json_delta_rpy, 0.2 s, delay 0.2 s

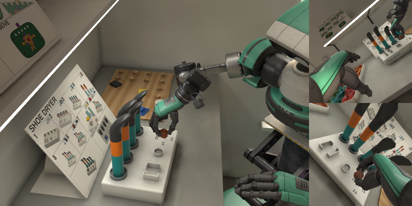R 555 -172 123, 2 -2 -100, 91 -42 3, 20, tips 15 29 124, 23 64 125, 6 65 125, -10 43 56, -22 42 51. L 553 246 201, 41 -46 -79, -53 59 -62, 96, tips 15 12 123, 21 -106 124, 4 -106 125, -13 -107 122, -28 -104 102. Base. Camera 1035 565 806, -43 -72 -54, -86 51 1

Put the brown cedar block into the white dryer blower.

{"right": {"position": {"x": 10.1, "y": 3.7, "z": -12.7}, "grip": 0.06}}
